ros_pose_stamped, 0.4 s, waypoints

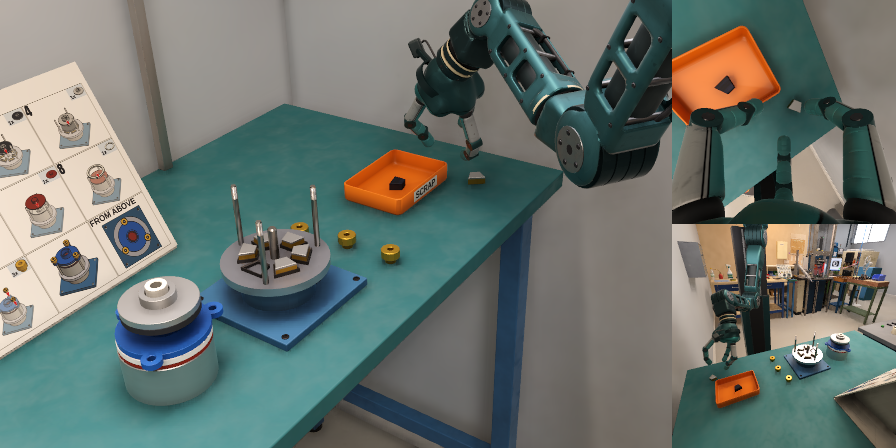R 505 -292 955, 17 -40 -90, -85 -52 7, 56, tips 0 -36 153, 31 18 153, -31 18 152. Base. Camera -68 735 1494, 54 -67 -51, -80 -59 -6
pose: {position: {x: 0.5055, y: -0.2917, z: 0.9551}, orientation: {x: 0.854, y: -0.472, z: 0.173, w: 0.137}}
gripper: {position: 0.0559}
thumb: {thumb_x: 0.0000, thumb_y: -0.0364, thumb_z: 0.1527}
index: {index_x: 0.0314, index_y: 0.0181, index_z: 0.1525}
middle: {middle_x: -0.0312, middle_y: 0.0180, middle_z: 0.1525}
base: {forward: 0.0000, left: 0.0000, turn_left: 0.000}

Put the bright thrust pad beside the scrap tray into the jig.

pose: {position: {x: 0.4993, y: -0.3404, z: 0.9387}, orientation: {x: 0.753, y: -0.657, z: 0.031, w: 0.017}}
gripper: {position: 0.0558}
thumb: {thumb_x: 0.0000, thumb_y: -0.0365, thumb_z: 0.1527}
index: {index_x: 0.0312, index_y: 0.0186, index_z: 0.1524}
middle: {middle_x: -0.0312, middle_y: 0.0182, middle_z: 0.1524}
base: {forward: -0.0002, left: 0.0000, turn_left: 0.000}
